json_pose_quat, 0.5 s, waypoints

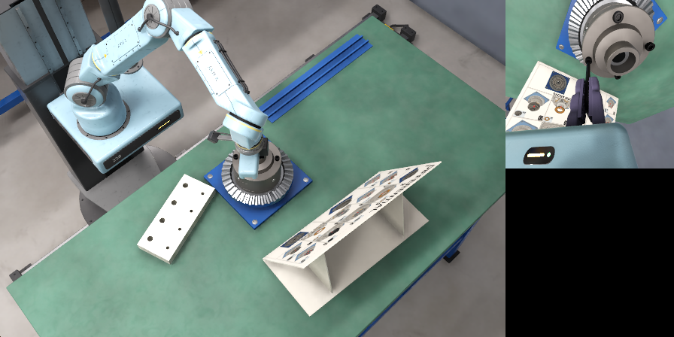R 597 157 199, 1 5 -100, -70 72 3, 5. Base. Camera 1176 -290 1453, -39 30 -87, 66 75 -4
{"arm": {"position": [0.597, 0.157, 0.199], "rotation": [0.016, -0.376, 0.926, 0.022], "gripper": 0.005}, "base": [0.000, 0.000, 0.000]}

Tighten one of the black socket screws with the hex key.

{"arm": {"position": [0.597, 0.158, 0.199], "rotation": [0.012, -0.524, 0.851, 0.025], "gripper": 0.000}}
